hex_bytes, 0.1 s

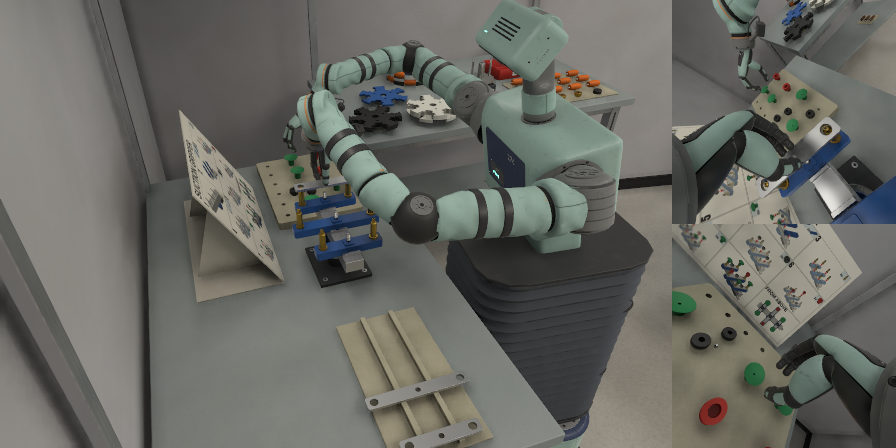R -117 661 1292, 0 100 0, -95 0 -30, 27, tips 13 20 104, 18 60 106, 3 59 105. L -46 594 1002, 8 99 -14, 29 -16 -94, 12, tips 14 -25 104, 18 -50 105, 3 -51 105. Base. Camera 750, -2 58 81, 100 3 0

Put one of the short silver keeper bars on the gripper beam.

800800800800800800A958008008008008008008008008008007F88097AC80E801FFF800800800800800800800800800800800800
